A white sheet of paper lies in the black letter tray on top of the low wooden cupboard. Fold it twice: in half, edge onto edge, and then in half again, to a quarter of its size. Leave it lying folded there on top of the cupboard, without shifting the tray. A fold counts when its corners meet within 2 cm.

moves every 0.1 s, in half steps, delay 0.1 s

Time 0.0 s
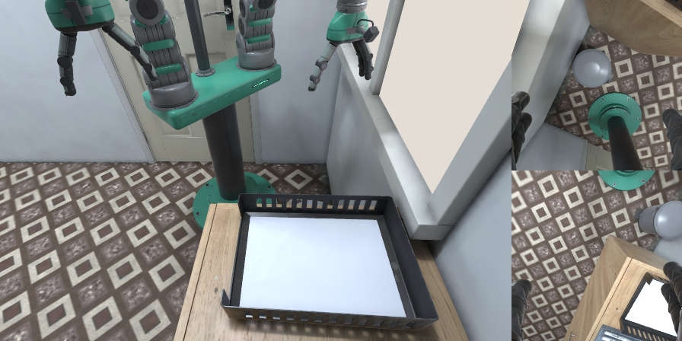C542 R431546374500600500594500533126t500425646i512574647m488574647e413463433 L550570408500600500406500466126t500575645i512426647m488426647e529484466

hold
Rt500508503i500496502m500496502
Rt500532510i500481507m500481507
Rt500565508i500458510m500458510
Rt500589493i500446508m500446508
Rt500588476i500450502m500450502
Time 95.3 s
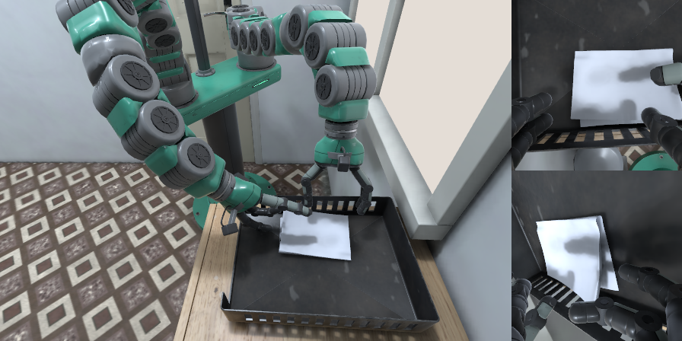C542 R505617340566575502427563524065t500424646i512527648m488486624e436520378 L536609343497594465402505521089t500554646i512448647m488447647e516549426

Ri500482494m500515510
Ri500483492m500515509
Ri500483492m500516509
Ri500484491m500517508
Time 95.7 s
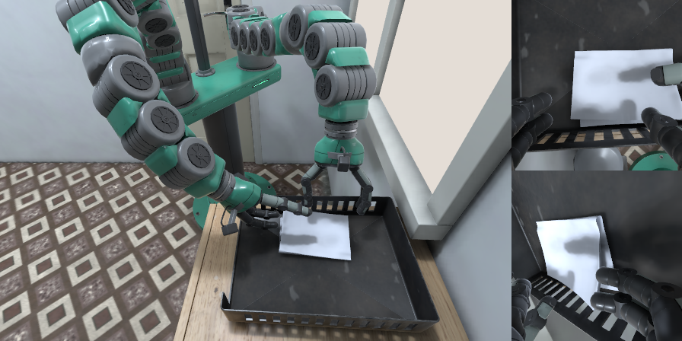C542 R505617340566575502427563524063t500424646i512504640m488504637e436520378 L536609343497594465402505521089t500554646i512448647m488447647e516549426

Ri500485490m500517507
Rt500501500i500489491m500518505
Ri500493492m500515504
Ri500497494
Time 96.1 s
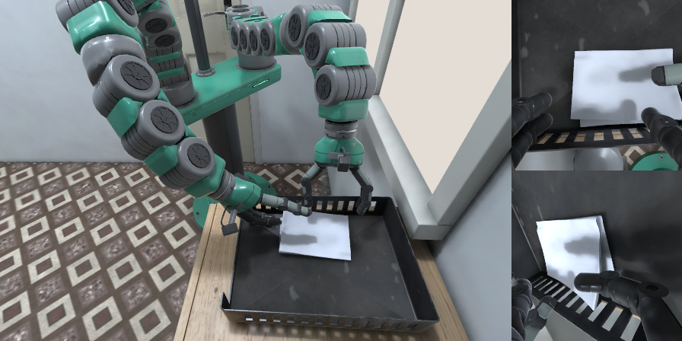C542 R505617340566575502427563524064t500425646i512488629m488523645e436520378 L536609343497594465402505521089t500554646i512448647m488447647e516549426

hold
Lt500502500i500498500m500498500
R507502500500504500500m500501500 L494502499502502499500t500504500i500496500m500496500
R513504499500510500500 L490504499t500504500i500496500
R518504498498512501500 L489504498504502500500
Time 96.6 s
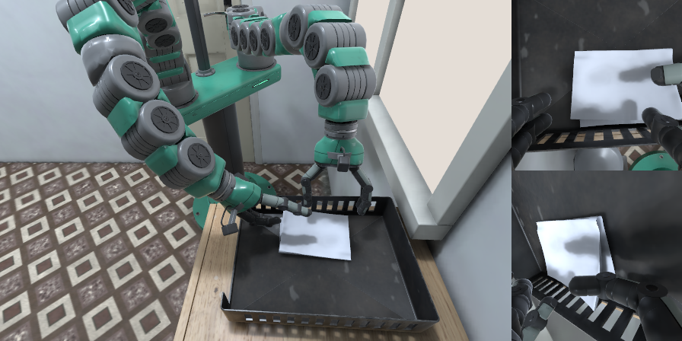C542 R506617340566575501427563525066t500425646i512486624m488530647e436520378 L536609343497594466402505521092t500555646i512446647m488446647e516549426

R517504496498512501500 L490502499504502500500
R516504499500510500500 L490502499504504500500
R514502500500508500500 L486504497504504500500
R515502498500508500500 L490504499504502500500
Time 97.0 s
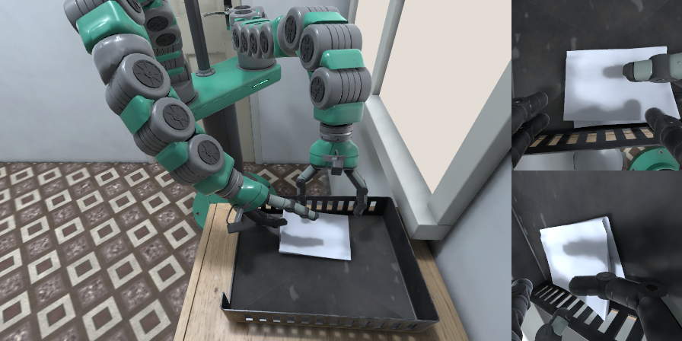C542 R509618339566575496429563530066t500425646i512486624m488531647e438520379 L533609343497595469403505523097t500558646i512444647m488444647e516550424

R513502494500508500500 L487504499504504500500
R512502492500508500500 L490504499
R511502491500508500500 L487504499504502500500
R508502490500508500500 L487504499504502500500
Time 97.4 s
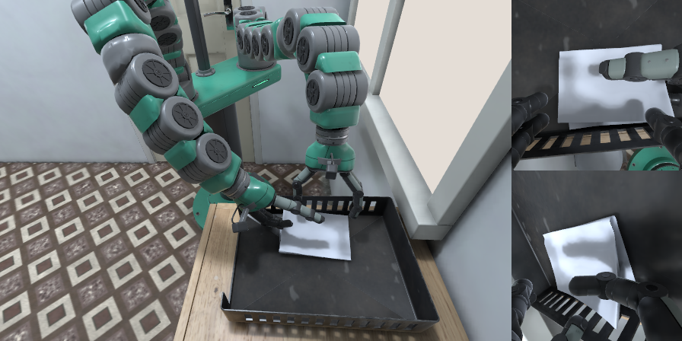C542 R512618338565575492431563534066t500425646i512486624m488531647e441520380 L531610342497596471403505525097t500558646i512444647m488444647e516551423

R505502490 L490504499504504500500
R502502489500502500500 L489502498503504501500
R502502489500502500500 L489502498503504501500
L493502500503502501500
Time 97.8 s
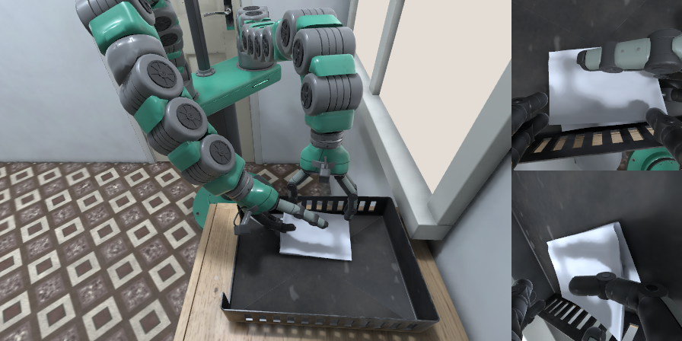C542 R513619336565576490432563537066t500425646i512486624m488531647e442521379 L528611342497597474404505528097t500558646i512444647m488444647e517551421

hold
hold
hold
R502500499 L501510497500498500500e512498500
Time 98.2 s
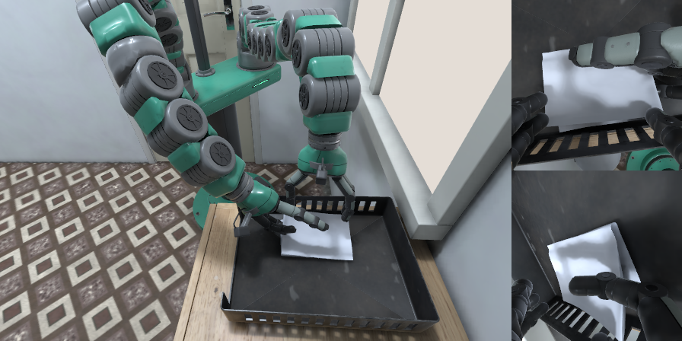C542 R513619335565576490432563538066t500425646i512486624m488531647e443521379 L527611342497597476404504528097t500558646i512444647m488444647e518551421

R501502497 L502520496500496500500e517494501
L504526500e514490503
R499502498 L501524502e505484504
R501502497 L501520502e500480504
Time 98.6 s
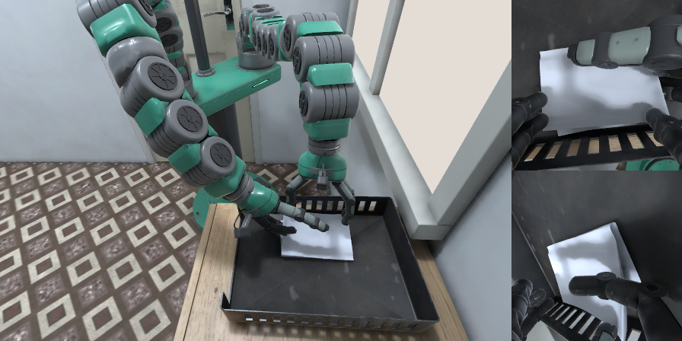C542 R513619335565576490432563538066t500425646i512486624m488531647e443522379 L528615342498597476404504527097t500558646i512444647m488444647e521550421

R501502497 L500522504e499482506
R501502497 L499522506
R501502497 L498520504
L498518504
